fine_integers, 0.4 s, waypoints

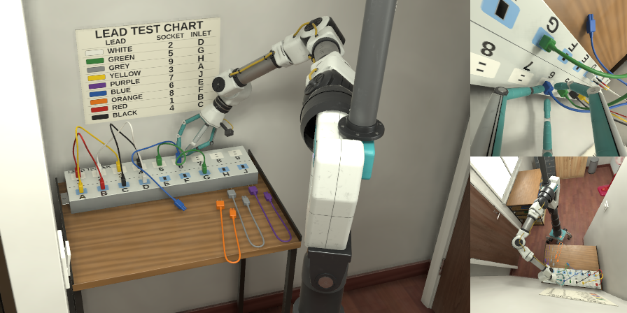R 458 -686 910, 57 13 -81, 71 42 57, 28, tips 0 -17 196, 20 9 198, -21 8 198. Base. Camera 100 1110 2116, 9 -83 -56, -99 -12 3
45842,-68553,90985,13712,22467,5940,2795,0,-1667,19626,1997,873,19789,-2112,823,19815,0,0,0

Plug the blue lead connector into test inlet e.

48869,-62334,101621,17657,22736,4488,3555,0,-2324,19856,2118,1213,19911,-2112,1123,19915,1,-3,0
